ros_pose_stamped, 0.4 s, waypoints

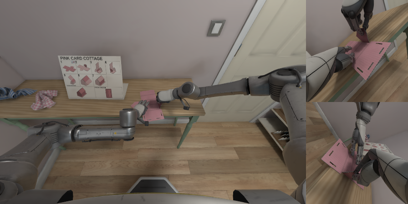R 614 -49 56, 46 16 -87, -8 99 14, 0, tips 17 39 133, 19 51 133, 7 49 67, -11 47 60. L 536 67 -6, 12 -3 -99, -96 24 -12, 40, tips 30 -104 101, 29 -155 105, 5 -166 110, -19 -156 105. Base. Head 0 49. Camera 134 0 608, 66 0 -75, 0 -100 0
right_pose: {position: {x: 0.6137, y: -0.0491, z: 0.0558}, orientation: {x: -0.024, y: 0.968, z: 0.078, w: 0.238}}
right_gripper: {position: 0.0000}
right_thumb: {thumb_x: 0.0167, thumb_y: 0.0389, thumb_z: 0.1330}
right_index: {index_x: 0.0192, index_y: 0.0512, index_z: 0.1329}
right_middle: {middle_x: 0.0066, middle_y: 0.0488, middle_z: 0.0675}
right_ring: {ring_x: -0.0109, ring_y: 0.0468, ring_z: 0.0605}
left_pose: {position: {x: 0.5364, y: 0.0670, z: -0.0055}, orientation: {x: -0.616, y: 0.786, z: -0.049, w: 0.038}}
left_gripper: {position: 0.0402}
left_thumb: {thumb_x: 0.0304, thumb_y: -0.1042, thumb_z: 0.1010}
left_index: {index_x: 0.0286, index_y: -0.1553, index_z: 0.1046}
left_middle: {middle_x: 0.0048, middle_y: -0.1659, middle_z: 0.1097}
left_ring: {ring_x: -0.0195, ring_y: -0.1563, ring_z: 0.1054}
base: {forward: 0.0000, left: 0.0000, turn_left: 0.000}
head: {pan: 0.000, tilt: 0.850}

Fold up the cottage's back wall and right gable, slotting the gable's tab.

right_pose: {position: {x: 0.6609, y: -0.0441, z: 0.0557}, orientation: {x: -0.008, y: 0.970, z: 0.003, w: 0.241}}
right_thumb: {thumb_x: 0.0207, thumb_y: 0.0729, thumb_z: 0.1160}
right_index: {index_x: 0.0256, index_y: 0.0223, index_z: 0.1135}
right_middle: {middle_x: 0.0066, middle_y: 0.0482, middle_z: 0.0678}
left_pose: {position: {x: 0.5366, y: 0.0694, z: -0.0057}, orientation: {x: -0.611, y: 0.789, z: -0.049, w: 0.038}}
left_gripper: {position: 0.0407}
left_thumb: {thumb_x: 0.0300, thumb_y: -0.1040, thumb_z: 0.1016}
left_middle: {middle_x: 0.0048, middle_y: -0.1659, middle_z: 0.1096}
base: {forward: -0.0001, left: -0.0002, turn_left: 0.000}
